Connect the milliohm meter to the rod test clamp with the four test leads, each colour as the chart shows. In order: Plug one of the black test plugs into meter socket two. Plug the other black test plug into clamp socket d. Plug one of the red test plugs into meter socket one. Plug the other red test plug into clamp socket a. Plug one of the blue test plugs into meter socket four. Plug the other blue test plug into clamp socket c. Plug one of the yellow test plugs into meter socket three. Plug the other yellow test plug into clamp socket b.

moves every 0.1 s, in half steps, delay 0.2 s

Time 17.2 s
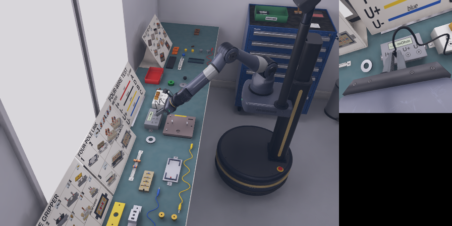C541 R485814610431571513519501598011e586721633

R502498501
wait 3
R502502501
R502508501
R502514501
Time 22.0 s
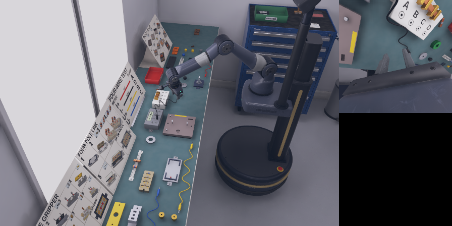C541 R515812653513592536438479576040e581719650

R526512571519474459500
R524520559517478464500
R523524548512484473500
R517520533507490485500
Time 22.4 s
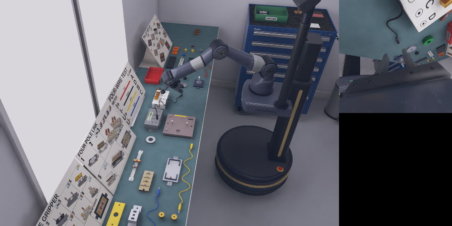C541 R521814669532579553419493559040e576728652

R510514519
R505508509
hold
hold
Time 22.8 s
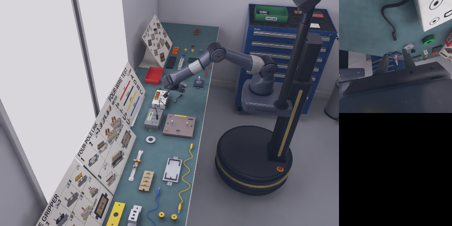C541 R524819677537570561414500552040e573733654

R503498500
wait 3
R504506508500504500485
R504518514500506500500
R505538519499510502500
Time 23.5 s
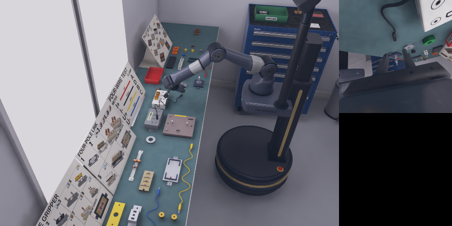C541 R524819677537571561414500552040e573733654

R506548518499512502500
R505548512500510500500
R503540503
R500528500
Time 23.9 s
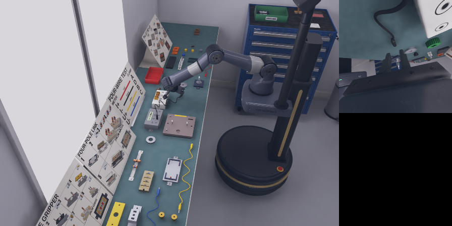C541 R525827680541571558418500558025e571738656

R500518500
hold
hold
R502500501500500500475
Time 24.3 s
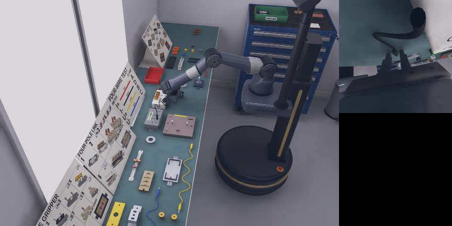C541 R525834681542571557419500559025e569744656

hold
hold
hold
hold
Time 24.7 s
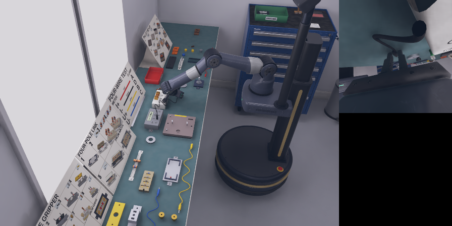C541 R524834681542571557419500559012e569744656

hold
R503482500499500502500
R503466500499502504500
R500460497495512519500
R497462497492522532500
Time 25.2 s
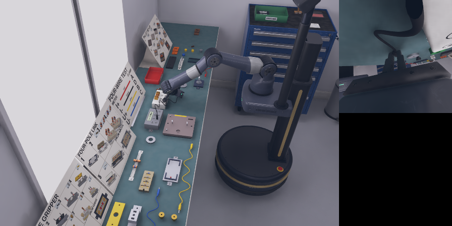C541 R525831680541571557419500559011e569743656

R495462496489528541500
R492466494487530547500
R489466491487530549500
R488466493489530548500
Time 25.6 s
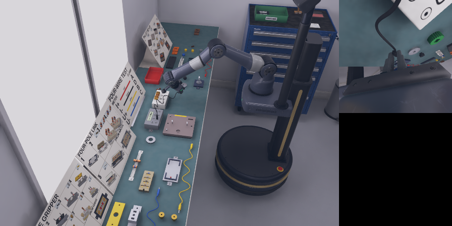C541 R523824679531583546432485572011e574730659

R485464493487532547500
R484466492487530547500
R481466492489530548500
R480464493489530548500
